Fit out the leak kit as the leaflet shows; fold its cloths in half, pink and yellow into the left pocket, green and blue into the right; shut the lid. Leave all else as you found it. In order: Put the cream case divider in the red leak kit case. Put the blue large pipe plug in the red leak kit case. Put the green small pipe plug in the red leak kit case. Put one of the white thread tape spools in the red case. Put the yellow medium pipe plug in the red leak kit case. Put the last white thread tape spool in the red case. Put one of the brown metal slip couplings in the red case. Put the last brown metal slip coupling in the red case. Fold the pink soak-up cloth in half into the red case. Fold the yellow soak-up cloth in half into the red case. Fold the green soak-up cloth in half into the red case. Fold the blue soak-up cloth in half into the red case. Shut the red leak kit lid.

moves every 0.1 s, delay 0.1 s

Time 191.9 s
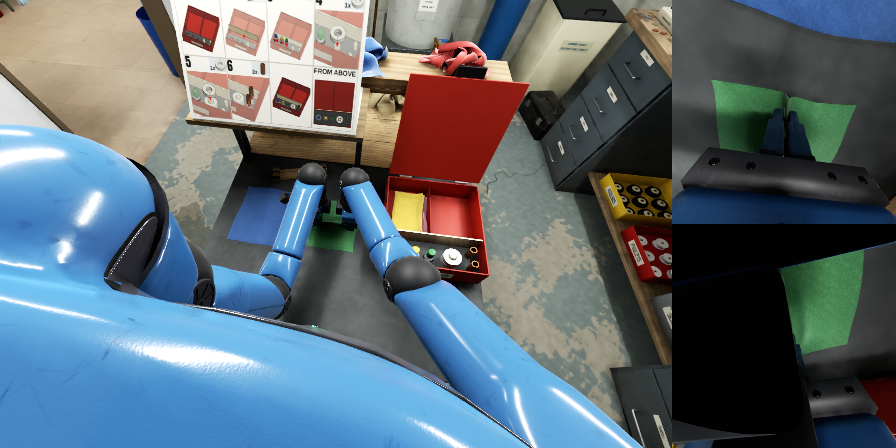C560 R514701360501600500517500598009e535620287 L486701365500600501517499599009e464651289 E526560

R501503500500500500495 L500504501499500500495
R501504500500500500495
R501505499 L500503500
hold
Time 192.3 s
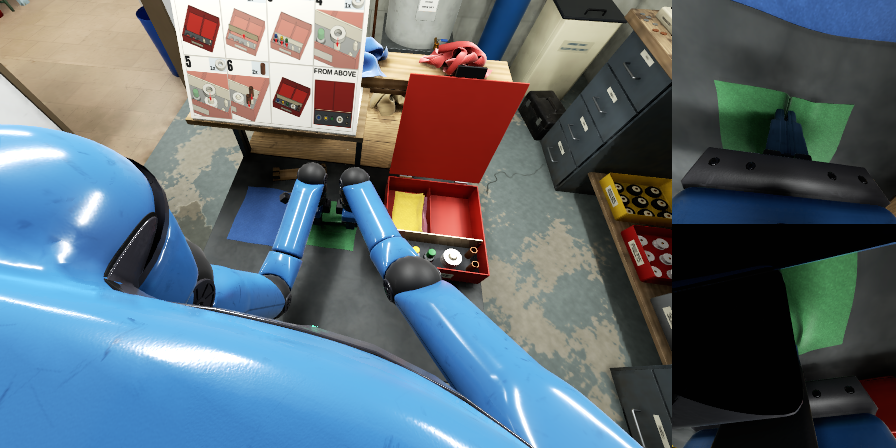C560 R514700361500600501517499598003e535620287 L486701365500600500517500599003e464650289 E526560

hold
R501504498 L500503500500500500490
hold
L500504500
hold
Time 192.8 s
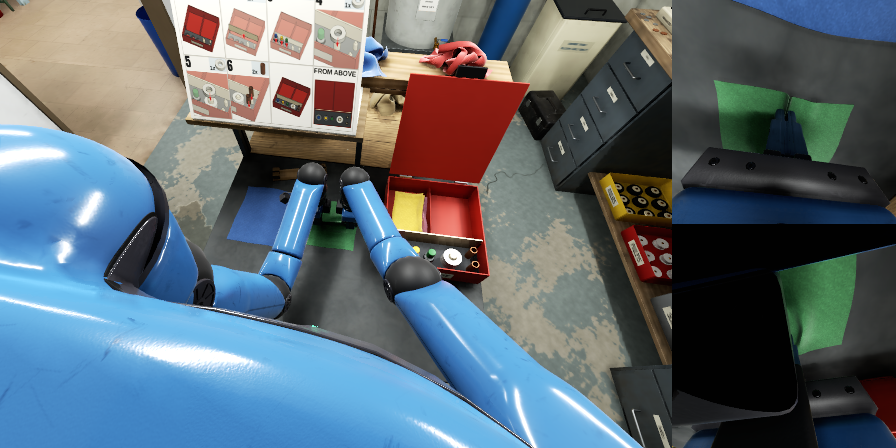C560 R513700361500600501517499598003e535621287 L486701365500600501517499599003e464651289 E526560

L500503500
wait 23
L500504500
hold
L500503500
hold
hold
hold
hold
hold
hold
hold
hold
hold
hold
hold
hold
hold
hold
hold
hold
hold
hold
hold
hold
R501498497500499500500 L500497500500500500500
R501492496 L500491500501500500500
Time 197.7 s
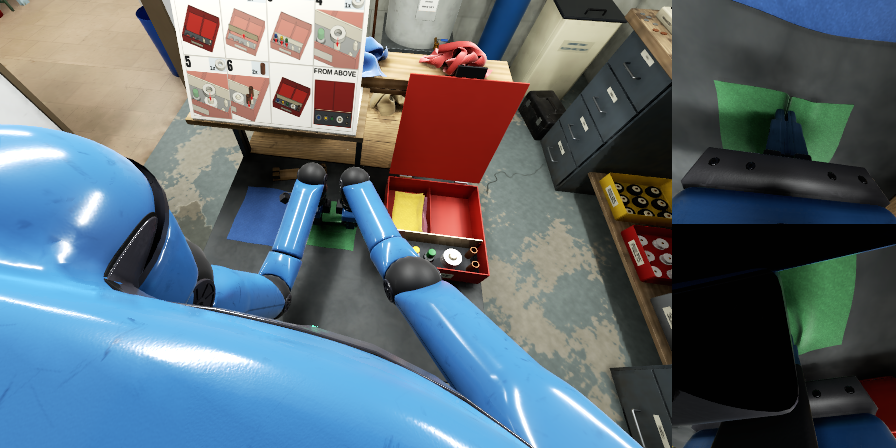C560 R514700361500600501517499599003e535621287 L486701365500600500517500599003e464650289 E526560

R501486496501501499500 L500485499502501500500
R501482496502502499500 L500481497503502500500
R502481495504503499500 L501479497504503500500
R503480494505504499500 L502479496505504500500
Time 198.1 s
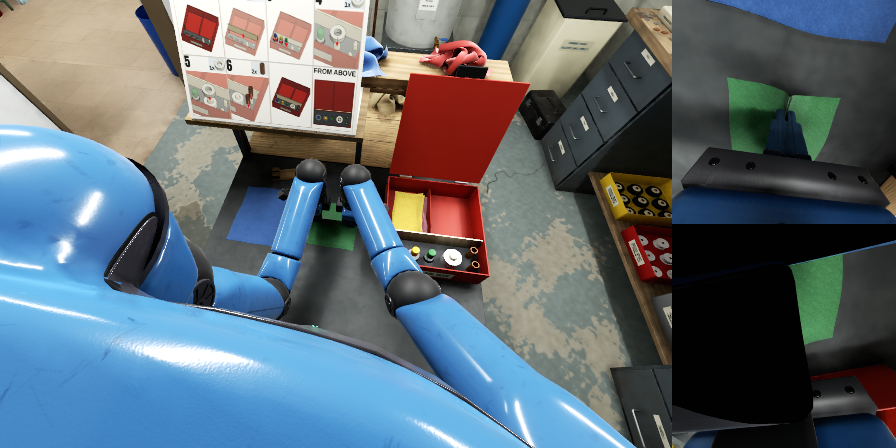C561 R514693359500600503519497598003e536626282 L486694364501600504519496598003e464651287 E526560

R504479491507505500500 L503479496506505499500
R504477488509506500500 L505478495508506499500
R506476486510508500500 L507476494510507500500
R508475485510509500500 L509475493511509500500
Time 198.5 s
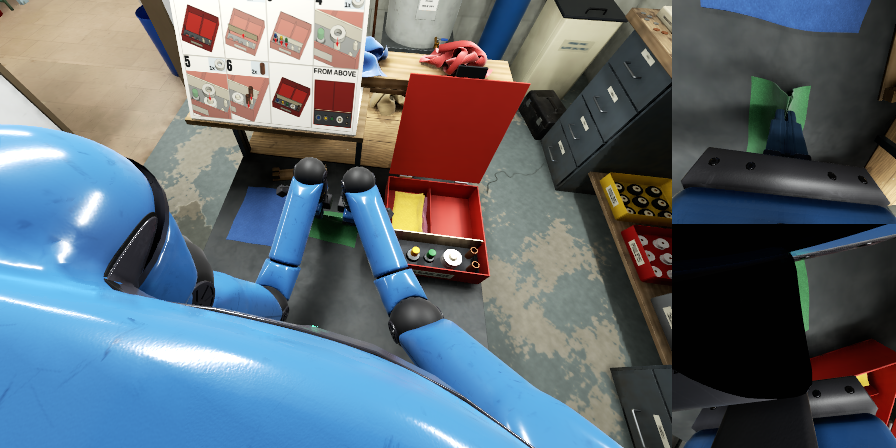C561 R515684354501599515526485595003e538635272 L488684362502599515527485595003e463652282 E526560

R511474483510510501500 L513473493511510500500
R513473482511510501500 L515472494511510500500
R515474481511511501500 L519473493511511499500
R518476481510512501500 L523475493511512499500
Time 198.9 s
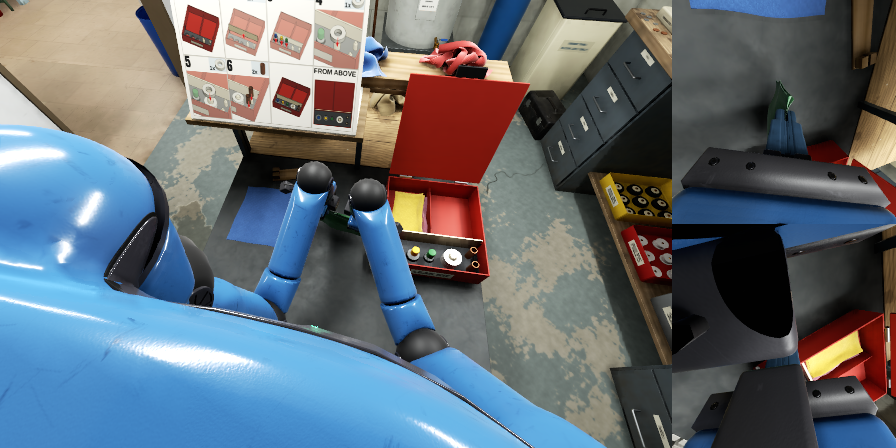C560 R520672347503595531540470586003e542643260 L494672359506595531541470586003e462653277 E526560

R521478482509513501500 L527478494510513500500
R523481484508514502500 L531482496509514501500
R525486486505515503500 L535487500507515501500
R525491488503515505500 L536491503506515502500
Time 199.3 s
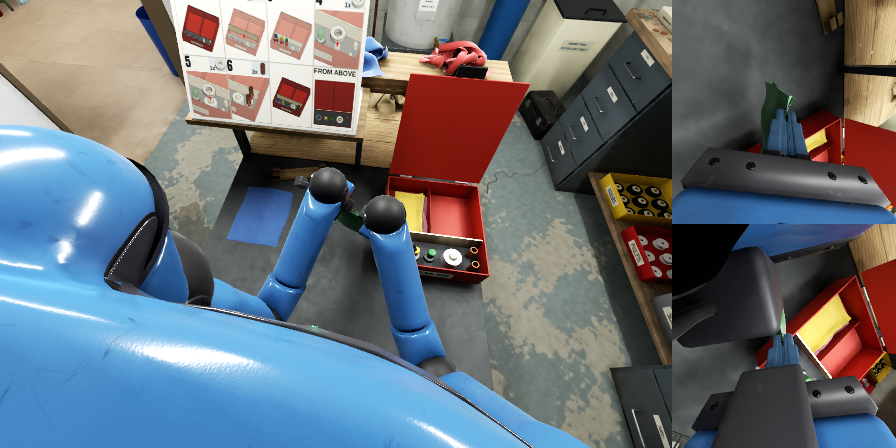C560 R529663339507590543558461572003e546648249 L507663357513590542557458571003e463653275 E526560

R524494491502515506500 L537494504505515502500
R523496492502515507500 L537495504505515502500
R522496493501515507500 L537495505505515502500
R523496494501515507500 L537496505504515502500
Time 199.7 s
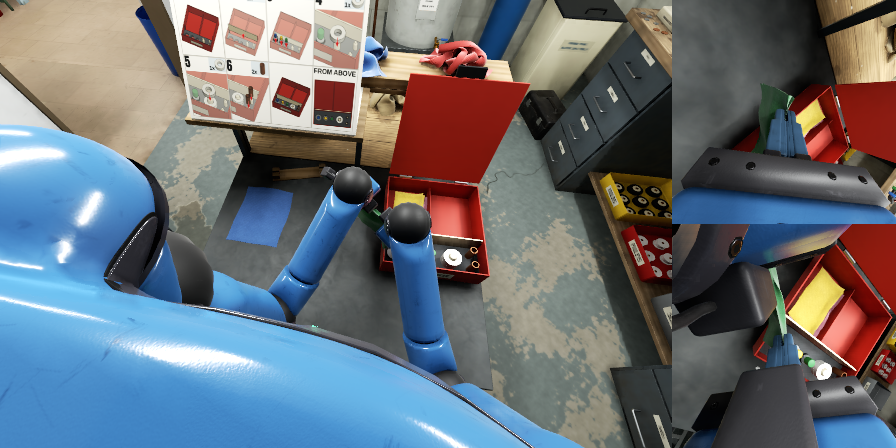C561 R539660335508589544576466555003e549650244 L523660358520587545572456553003e468652279 E526560

R525497496500516506500 L538497506503516501500
R525499498499516506500 L539499506503516500500
R525499500499515506500 L539500507502515499500
R525499502498515506500 L539500508501515498500
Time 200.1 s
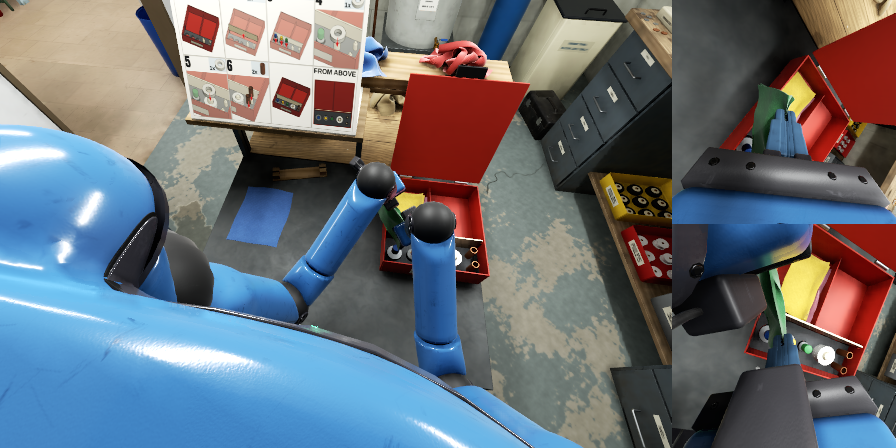C560 R550659334509590542590474535003e552650243 L540659360529585543583455532003e475650285 E526560

R524500506497515506500 L539499510501515498500
R523501509498515507500 L539498512501515497500
R525501511498515507500 L539498514500515497500
R527500513498514507500 L540498516500515497500
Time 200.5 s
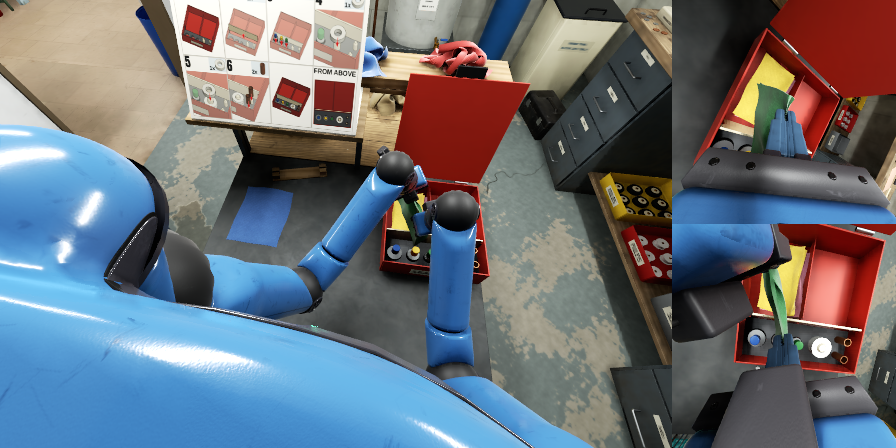C560 R561659337509593537598485514003e555649248 L557658365541584536587452513003e482646292 E526560

R530500513499512506500 L541498515500513497500
R532500511499510504500 L542499513500511497500
R532499510499509501500 L541499511500509496500
R532499509498507500500 L539499510500507496500
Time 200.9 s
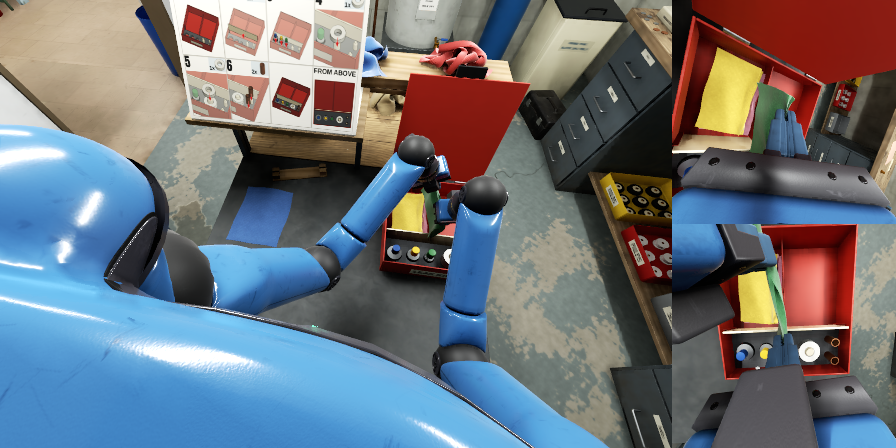C561 R574659342508594533600493497003e559646255 L575658370550582527586449497003e492640301 E526560

R530500508497506499500 L536499508499506497500
R528501506497505499500 L533500507498506497500
R526501505497504498500 L530500506498505497500
R524500505497503498500 L527500505498504497500
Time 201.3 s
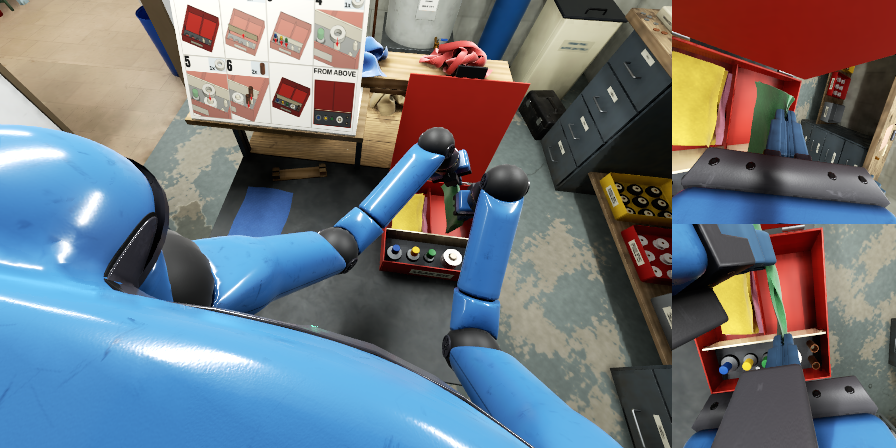C560 R587660346511595528599492489003e564643261 L590658374556580520583445490003e500632308 E526560

R522500505497503498500 L524500504498504498500
R521501504497502498500 L522501504498503498500
R519500504497501497500 L520501504499502498500
R516500503498501497500 L517501504499501498500
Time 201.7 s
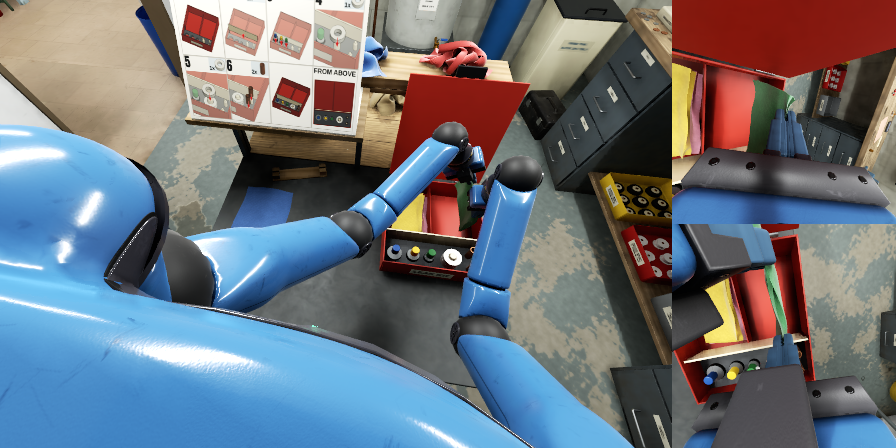C560 R597660348515596523598488486003e568640265 L601659376559579515581442488003e507624313 E526560

R509500501499501499500 L510500502499501499500
hold
hold
R499499500 L499499500
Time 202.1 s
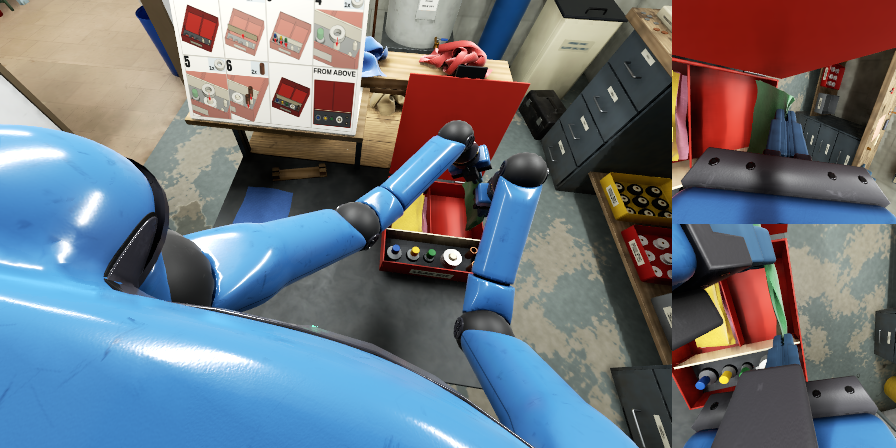C560 R600660349516596522598487485003e570638267 L604659376560579513580441487003e510619315 E526560

hold
hold
hold
R505505498499500498500 L506506498500500498500
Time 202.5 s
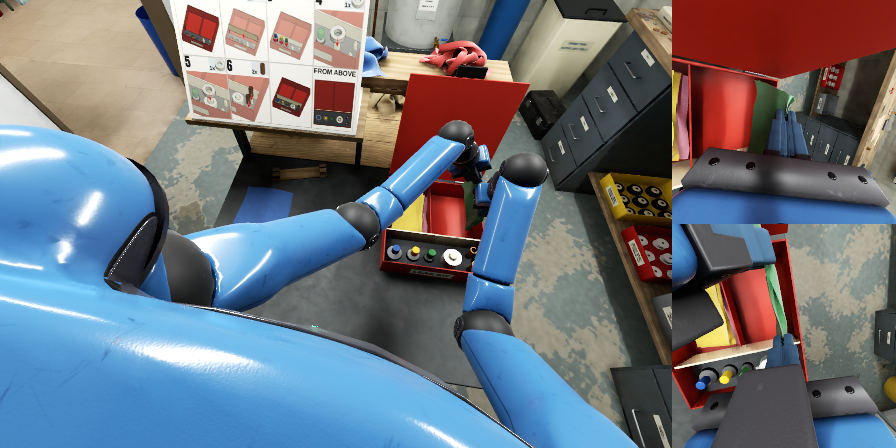C560 R600660349517596522598486485003e570638267 L604659377560579513580441488003e510619315 E526560

R510511496498500496500 L512513497499500497500
R512514496499500495500 L512516496499500497500
R510516497499500496500 L510516497500501497500
R507517498499500496500 L508518498500501497500
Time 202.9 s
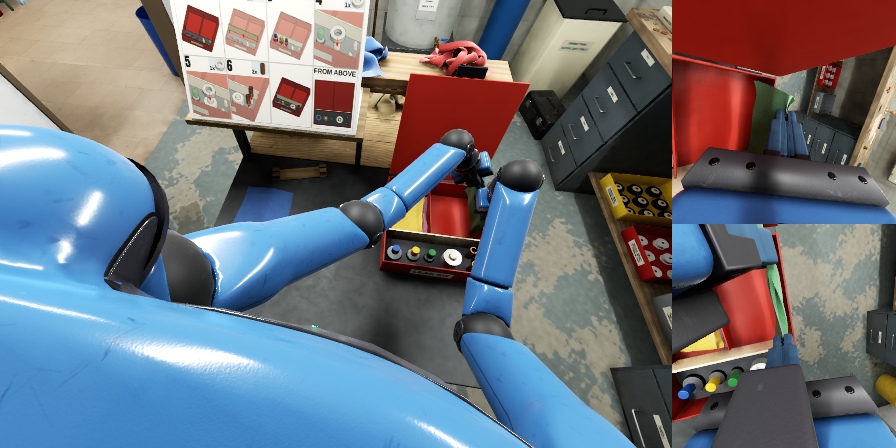C560 R604665348522595520597481486003e570639266 L609665375563577512578438488003e512618315 E526560

R506517499500500497500 L506518499500500498500
R504518499500500498500 L504517499
R503517499500500498500 L503516499501499499500
R501514500501500498500 L501515500
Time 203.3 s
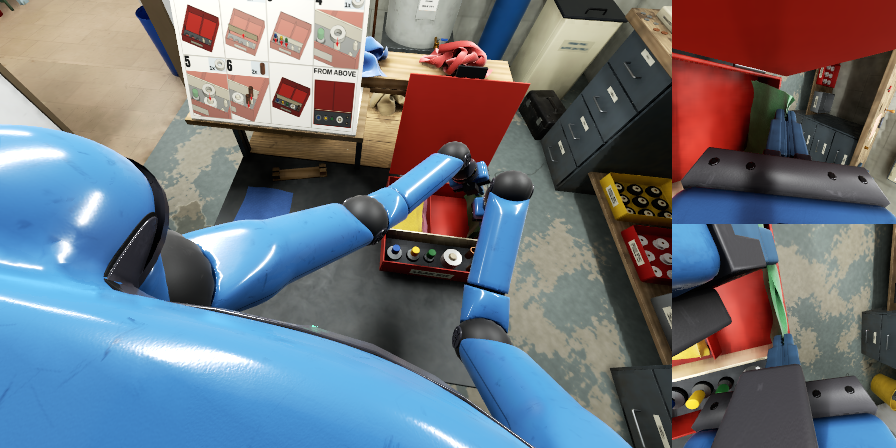C560 R607673347526595519596477486003e569641263 L611672375565575512576436488003e514615316 E526560

R499512500501500498500 L498513500
R494508501500500498500 L493507501500500499500
R489504501 L488504502
R486503502500500499500 L486503502501500500500
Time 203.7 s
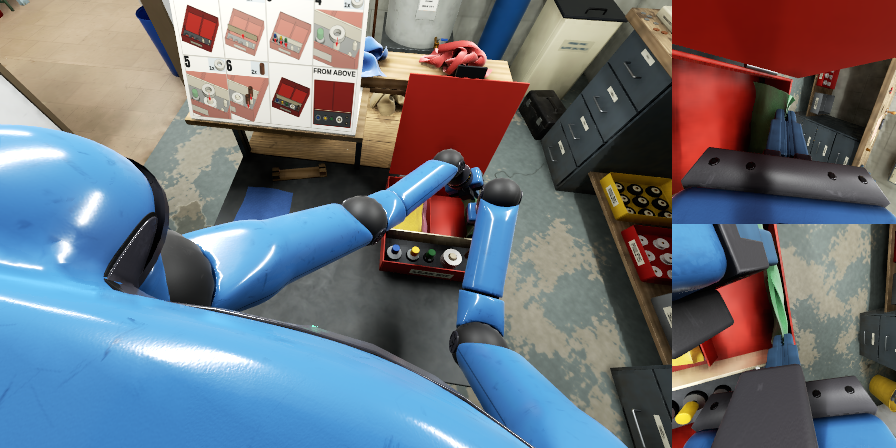C560 R605678348528594520596474486003e567642262 L609677375566574513576435488003e513615316 E526560

R486503502500500498500 L486503502
R485503502 L486504502501499501500
R485504503500500499500 L485504503501499501500
R485506503500500499500 L486506503501499501500
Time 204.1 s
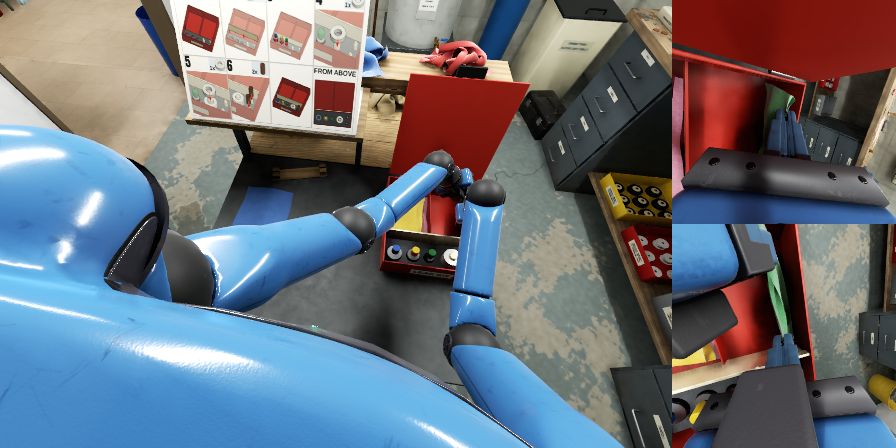C560 R599680349530593520595472486003e565643261 L604679376565575515576436488003e509622314 E526560

R486508502500500498500 L486508502501499501500
R487509502 L486509502502500501500
R487510502501500499500 L487510502502500501500
R487511502501500498500 L488511502501499501500
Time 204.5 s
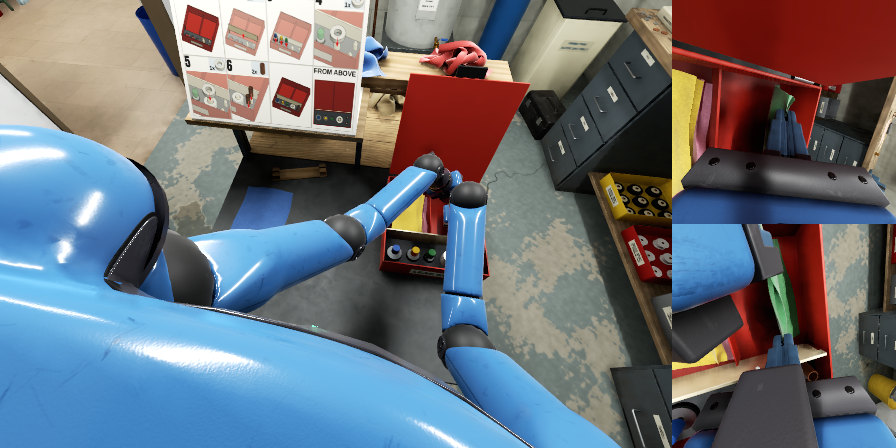C560 R593683350532593520594470486003e562643261 L597683377563576517577438487003e504626312 E526560

R489512501 L489511502500499501500
R491512501 L490513502501500502500
R491512501 L490514502
R492512502 L491513501501500501500
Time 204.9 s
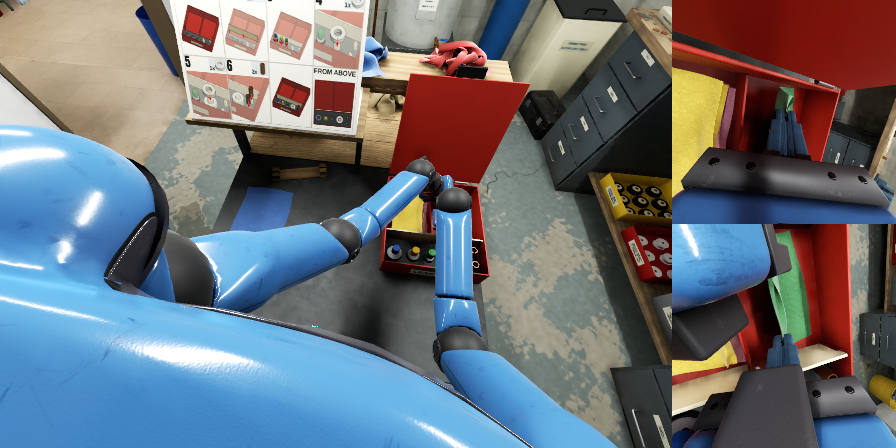C560 R588689351534592520594469486003e560644260 L592688378561577518579440487003e502628311 E526560

R492512502 L492512501501499501500
R492510501501500502500 L494512501501499502500
R493508500501500503500 L495510501
R497505500501500502500 L497505501501500501500
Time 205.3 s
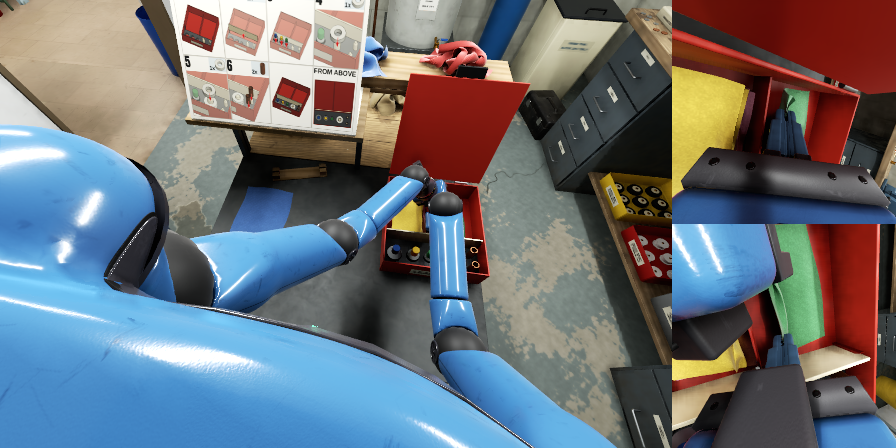C560 R585694351532592521595471485003e559644260 L589694379560578519580442488003e501629311 E526560

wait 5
R500499499
hold
hold
R499498500500500500511 L500498500500500500514
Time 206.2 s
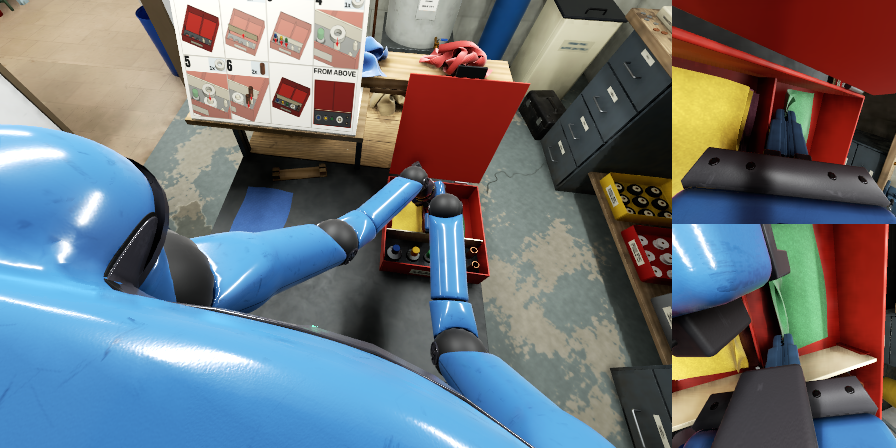C560 R584695351531593522595472485003e559644259 L589695379559578520581442487003e500629311 E526560

R498497500 L499496500500500500511
R498496500 L498496501
R497496500 L497496501
R496495500 L495495500
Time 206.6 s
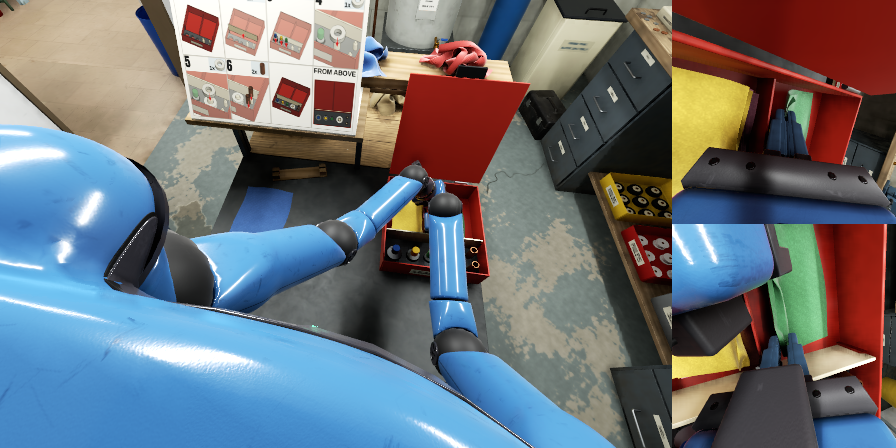C560 R584694351531593522595472485014e559644259 L588694379559578520581442487006e500630311 E526560

R493492500499500501500 L489494501499501501500
R490485500499500503500 L487485503499501502500
R487476499501500506500 L485476504499501505500
R486468497501500510500 L487468503499502508500
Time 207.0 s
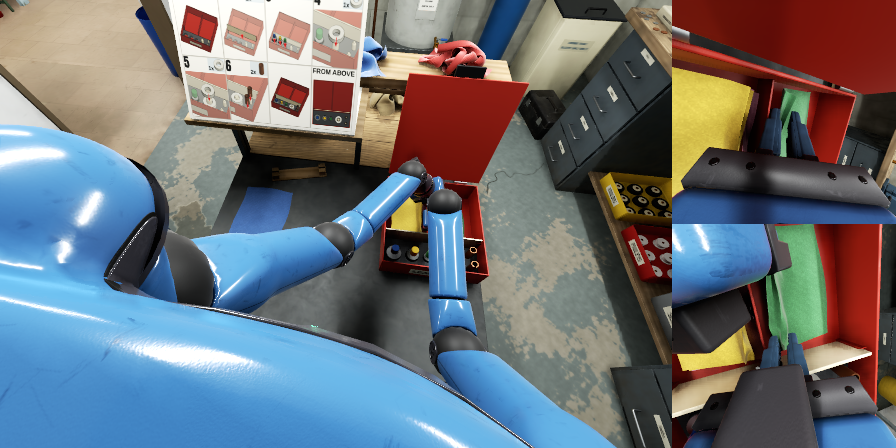C560 R581690351529593521595474485014e558644260 L585690380558579519581443487014e497631310 E526560

R486466495500500513500 L489466502499502509500
R492478497500500509500 L494478500500500506500
L499493500500500503500
R500500500 L500500500
